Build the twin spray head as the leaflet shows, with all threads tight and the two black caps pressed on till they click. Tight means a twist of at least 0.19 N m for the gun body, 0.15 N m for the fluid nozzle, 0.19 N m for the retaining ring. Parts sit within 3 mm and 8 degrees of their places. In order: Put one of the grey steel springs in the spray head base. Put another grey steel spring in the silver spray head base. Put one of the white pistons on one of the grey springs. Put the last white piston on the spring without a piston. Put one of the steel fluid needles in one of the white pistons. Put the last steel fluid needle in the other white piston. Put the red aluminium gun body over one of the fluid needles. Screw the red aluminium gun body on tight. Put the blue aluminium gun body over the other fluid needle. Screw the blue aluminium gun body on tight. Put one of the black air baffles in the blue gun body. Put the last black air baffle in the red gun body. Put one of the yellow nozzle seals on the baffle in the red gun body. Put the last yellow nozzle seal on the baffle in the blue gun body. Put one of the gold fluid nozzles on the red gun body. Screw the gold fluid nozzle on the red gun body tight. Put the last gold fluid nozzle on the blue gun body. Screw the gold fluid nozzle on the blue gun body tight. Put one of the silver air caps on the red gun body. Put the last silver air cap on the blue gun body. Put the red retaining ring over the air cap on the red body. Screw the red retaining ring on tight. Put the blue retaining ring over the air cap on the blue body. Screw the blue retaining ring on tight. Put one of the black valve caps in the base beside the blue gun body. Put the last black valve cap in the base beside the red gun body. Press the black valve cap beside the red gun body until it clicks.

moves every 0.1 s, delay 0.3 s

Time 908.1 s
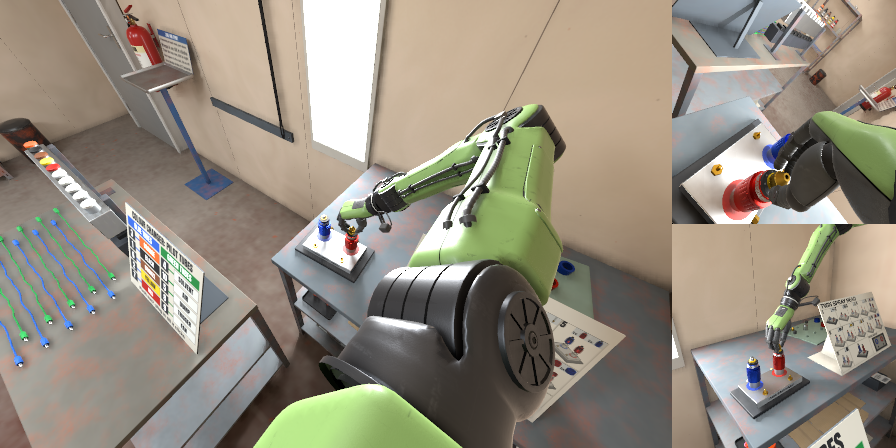C550 R514663379503599513406499533018t515530625i523563626m506563625r490540566e571559337 E448550

Rt502516496i499494497m500495497r500500498
Rt503526491i498490495m499491495r500500497
Rt503527490i498488495m499489495r500500497
Rt502519494i498491497m500492496r500500497
Rt502518494m500492496r500500497
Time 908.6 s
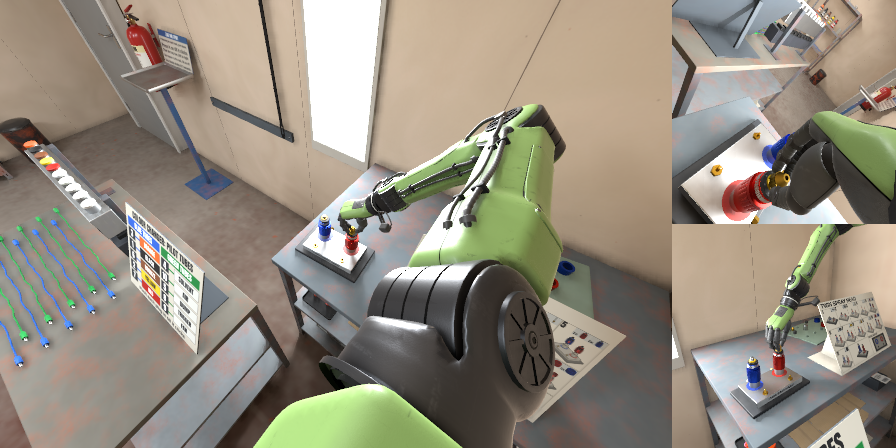C550 R514663379503599513406499533014t515530624i524558625m506559625r490540565e572559337 E448550

hold
R499499500498505500500r500501497
R499499501495511501500
R499500501494514502500
R499500501494515502500r500501498
